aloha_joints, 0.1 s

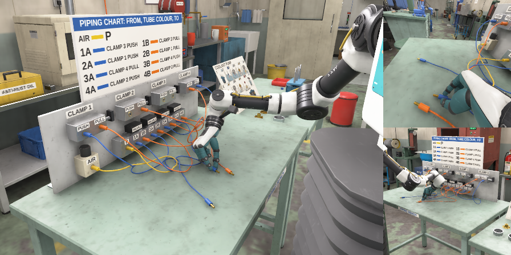R joints 7 43 83 87 -81 -37, 382 -354 17, -30 37 -88, 78 62 -1, 1, tips 15 34 124, 17 55 126, 7 44 64, -10 41 57, -21 41 52. Torso joints 389. Base. Camera 353 537 528, 10 -92 -38, -99 -11 1
[0.122, 0.754, 1.444, 1.519, -1.409, -0.646, 0.01, 0.015, 0.034, 0.124, 0.017, 0.055, 0.126, 0.007, 0.044, 0.064, -0.010, 0.041, 0.057, -0.021, 0.041, 0.052, 0.389, 0.000, 0.000, 0.000]

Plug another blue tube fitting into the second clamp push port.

[0.119, 0.765, 1.459, 1.528, -1.409, -0.633, 0.00, 0.016, 0.040, 0.123, 0.017, 0.050, 0.124, 0.007, 0.045, 0.065, -0.011, 0.042, 0.058, -0.021, 0.041, 0.052, 0.389, 0.000, 0.000, 0.000]
